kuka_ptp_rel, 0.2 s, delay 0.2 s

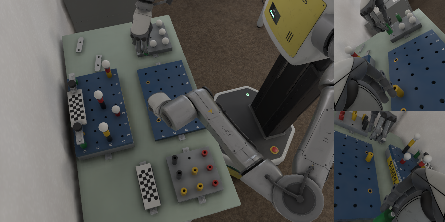R joints 42 66 -53 128 64 -53 12, 550 -191 114, 0 0 -100, 55 83 0, 15, tips 16 34 134, 26 65 136, 6 65 135, -11 45 64. L joints 50 56 -58 121 73 -55 -4, 557 111 100, 0 0 -100, -28 96 0, 31, tips 15 -28 134, 26 -75 135, 6 -74 135, -11 -44 70. Torso joints 728. Base. Camera 656 526 946, -12 -44 -89, -96 26 0

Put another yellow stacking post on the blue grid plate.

R: PTP_REL {A1 -0.56, A2 -2.94, A3 -1.49, A4 -2.48, A5 -2.04, A6 1.07, A7 -1.54}
R: GRIP(0.3)
L: PTP_REL {A1 -3.14, A2 6.57, A3 2.30, A4 1.31, A5 5.50, A6 2.19, A7 -5.78}
L: GRIP(30.8)
